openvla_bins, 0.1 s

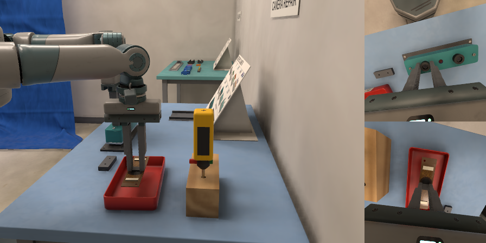R -116 109 795, 1 96 30, -100 -1 4, 19. L -222 -3 1097, 0 96 30, 18 -29 94, 29. Camera 402, 0 -96 -30

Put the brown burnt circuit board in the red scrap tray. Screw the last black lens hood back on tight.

128 128 128 128 128 128 0 128 128 128 128 138 132 0
